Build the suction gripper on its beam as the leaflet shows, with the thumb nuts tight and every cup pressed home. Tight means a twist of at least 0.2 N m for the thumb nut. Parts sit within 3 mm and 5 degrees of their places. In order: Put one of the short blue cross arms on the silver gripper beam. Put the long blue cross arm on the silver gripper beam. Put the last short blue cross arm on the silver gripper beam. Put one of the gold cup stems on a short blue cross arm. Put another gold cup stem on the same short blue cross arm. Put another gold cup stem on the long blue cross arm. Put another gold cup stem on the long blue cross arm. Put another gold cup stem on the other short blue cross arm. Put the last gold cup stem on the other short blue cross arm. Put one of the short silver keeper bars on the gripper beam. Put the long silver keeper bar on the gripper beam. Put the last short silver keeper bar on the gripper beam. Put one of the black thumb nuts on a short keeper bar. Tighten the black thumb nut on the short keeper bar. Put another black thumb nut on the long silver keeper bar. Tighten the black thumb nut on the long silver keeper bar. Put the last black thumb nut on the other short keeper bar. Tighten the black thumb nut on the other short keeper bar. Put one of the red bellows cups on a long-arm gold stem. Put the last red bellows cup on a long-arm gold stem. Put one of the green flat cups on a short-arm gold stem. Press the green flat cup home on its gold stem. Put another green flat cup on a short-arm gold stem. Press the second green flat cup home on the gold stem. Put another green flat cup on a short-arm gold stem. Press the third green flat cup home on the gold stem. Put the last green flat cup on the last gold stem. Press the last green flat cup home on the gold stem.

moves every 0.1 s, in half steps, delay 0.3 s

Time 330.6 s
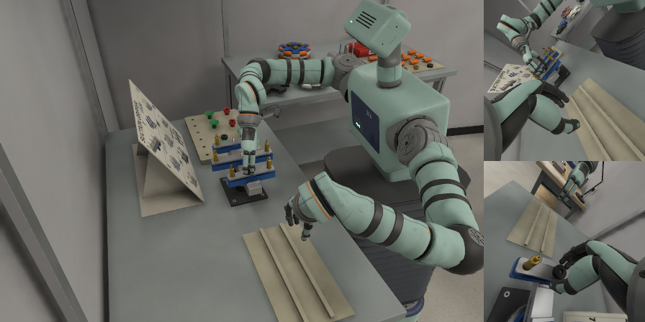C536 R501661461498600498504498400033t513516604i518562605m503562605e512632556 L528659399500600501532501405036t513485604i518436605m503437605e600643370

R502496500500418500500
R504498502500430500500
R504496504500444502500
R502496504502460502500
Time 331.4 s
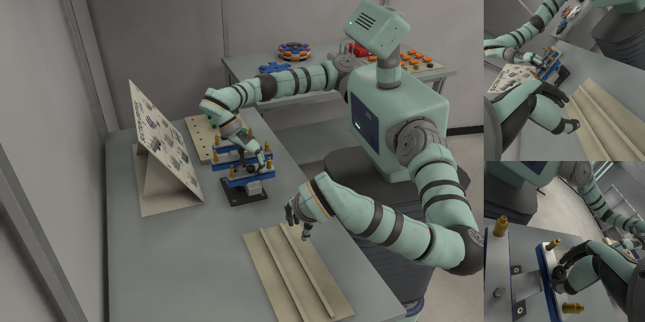C536 R502662459501600497585498448033t513516604i518562605m503562605e516634533 L528659399500600501531501405036t513485604i518436605m503437605e600643370

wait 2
R502498504t500505500i500496500m500495500
hold
Ri500496500m500495500
Rt500504500i500496500m500495500
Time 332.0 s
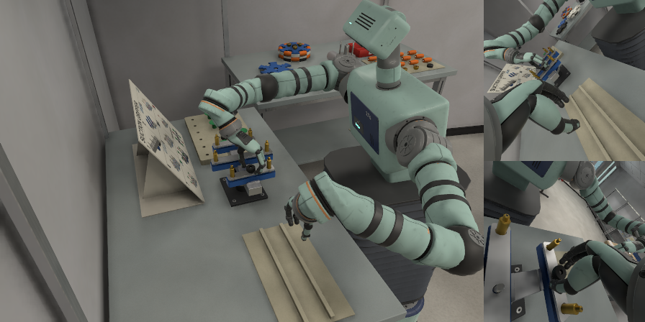C536 R502662459501600497586498448033t513516604i518562605m503562605e516634533 L528659399500600501531501405036t513485604i518436605m503437605e600643370

Rt500504500i500496500m500495500
Rt500499500i500496500m500495500
Rt500503499i500499499m501499499
Rt500510498i499496499m501498499
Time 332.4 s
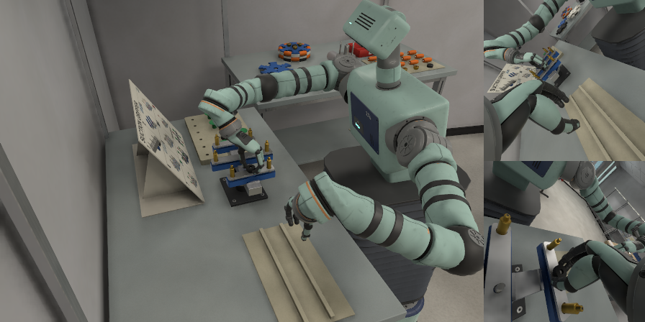C536 R502662459501600497586498448022t513521604i518557605m503555605e516634533 L528659399500600501531501405036t513485604i518436605m503437605e600643370

Rt501516496i499492498m501496498
Rt501516495i499491497m500495498
Rt502516495i500490497m500493498
hold
R502496502500506500500t501513497i500492498m500494498
R502496502500516500500t501511497i499493498m500495498
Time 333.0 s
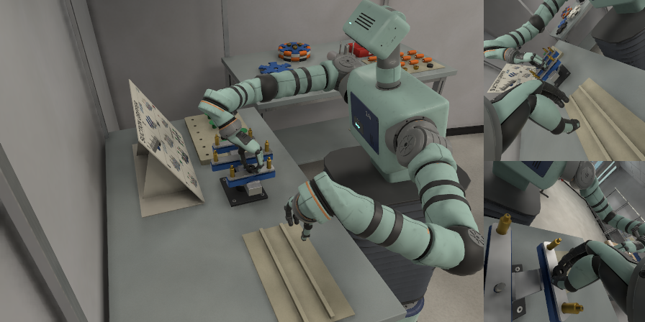C536 R502662459501600497586498448019t513524604i518555605m503555605e516634533 L528659399500600501531501405036t513485604i518436605m503437605e600643370

R502496502500528500500
R502496504500538500500
R502496504500550500500
R502496502500564500500t501513496
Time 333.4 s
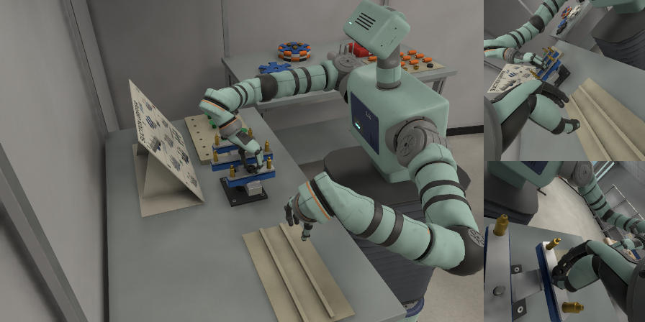C536 R502662459501600498583498444019t513523604i518555605m503554605e516634535 L528659399500600502531501405036t513485604i518436605m503437605e600643370

R502496502498572500500t501514496i499491498
R502496504498572500500t501516495i499490497m501494498
R502494504498572500500
R502496502500572500500
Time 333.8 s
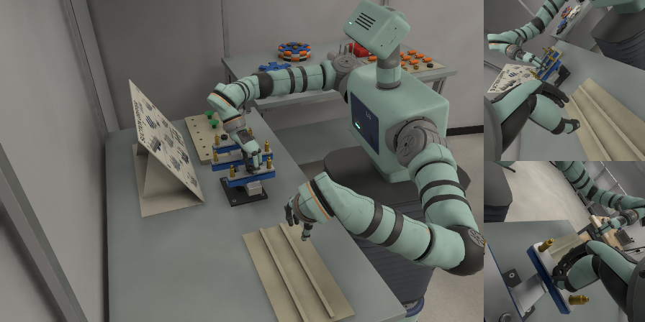C536 R501662460499600498550499413019t513523604i518555605m503554605e512636549 L528659399500600502531501405036t513485604i518436605m503437605e600643370

R502496504500572500500
R502496504498572500500
R502496504498572500500
R500494504500572500500
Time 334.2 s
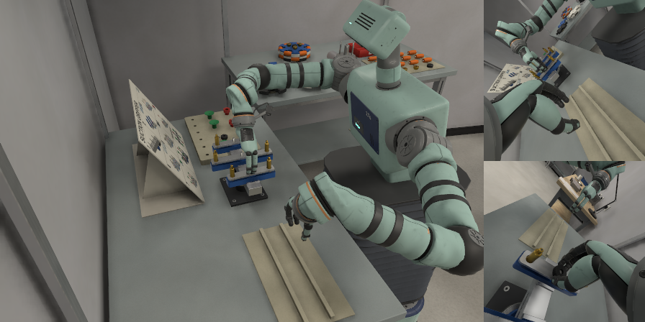C536 R501662461498600499497499400018t513523604i518555605m504554605e512630557 L528659399500600502531501405036t513485604i518436605m503437605e600643370

R500496504500572500500
R502496504500572500500
R502494504500574500500
R502494504500574500500
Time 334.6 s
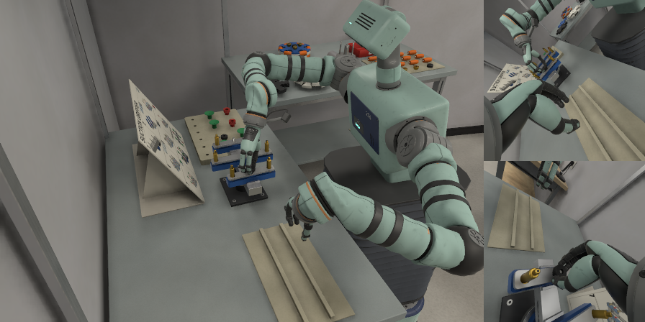C536 R501662462498600499451498413018t513524604i518556605m504554606e512622557 L528659399500600502531501405036t513485604i518436605m503437605e600643370

R502496504502572500500
R502496504502572500500t501513497i500491498
R502496504500574502500t501514496i500490497
R502496504500574502500t501515495
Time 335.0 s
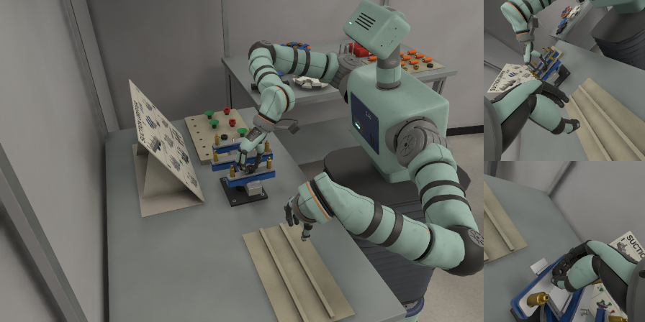C536 R501662464498600500409498458018t513524604i518556605m504554606e518608545 L528659399500600501531501405036t513485604i518436605m503437605e600643370

R502496504500566500500
R504496504500556500500
R504496504500544500500t501513497i499492498m500495498
R502494504500532500500t500511497i499493498
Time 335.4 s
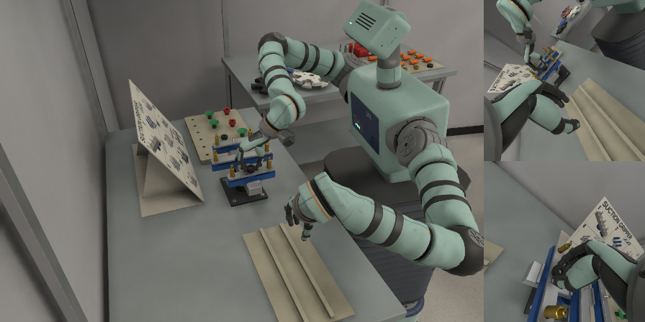C536 R503662464498600502400498506018t514523604i519555605m504554605e524601534 L528659399500600501531501405036t513485604i518436605m503437605e600643370

R504494504500520500500t500513497i499491498
Rt500515496
Rt501516495i499490497m500494497
R502496504500500500500
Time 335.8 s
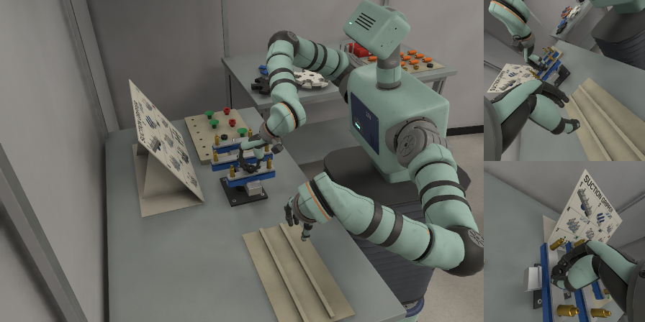C536 R504662464499600502409498542019t514523604i519556605m504554605e531597524 L528659399500600501531501405036t513485604i518436605m503437605e600643370

Rt500515495
hold
hold
Rt500508498i499495499m500497499
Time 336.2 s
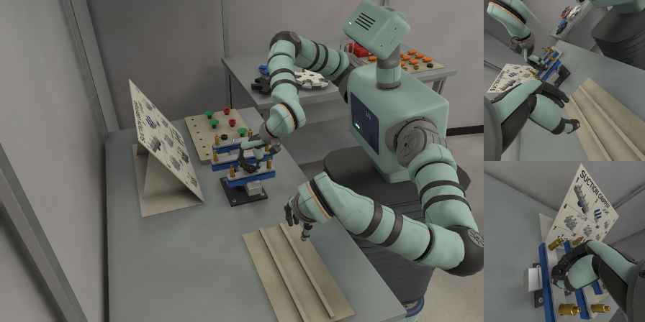C536 R504662464499600502410498544018t514524604i519555605m503554605e531597524 L528659399500600501531501405036t513485604i518436605m503437605e600643370

Rt501500500i500501500m500500501
Rt500499500m500501500
Rt500499500i500501500m500502500
Rt500498500i500502500m500502499
Rt500497500i500502500m500503500
Rt499495500i500505500m500506500
Ri499503500
hold
Rt499499500
